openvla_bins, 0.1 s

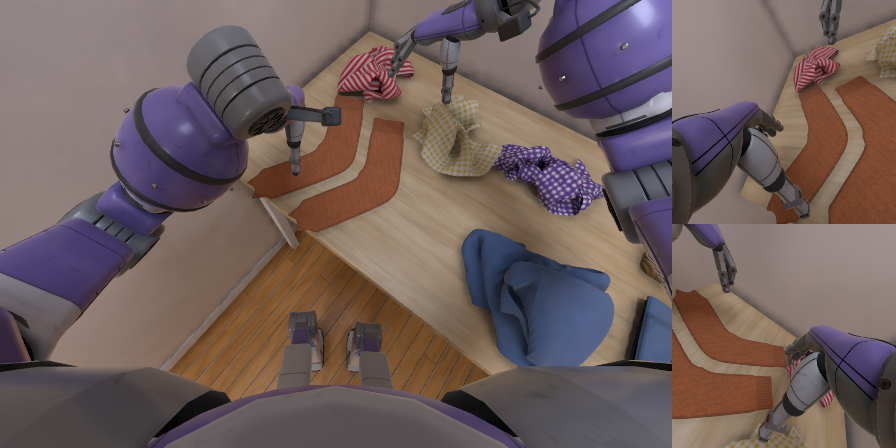R 159 -267 453, 0 37 93, -78 -59 23, 96, tips 15 -12 123, 21 106 124, 4 106 125, -13 107 122. L -70 -152 440, 0 36 93, 0 93 -36, 96, tips 15 12 123, 21 -106 124, 4 -106 125, -13 -107 122. Base. Head 0 69. Camera 1297, 0 -36 -93

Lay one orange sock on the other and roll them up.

128 128 128 128 128 128 255 128 128 128 128 128 128 128 128 128 128 128 128 128 128 128 128 128 128 255 128 128 128 128 128 128 128 128 128 128 128 128 131 123 133 128 128
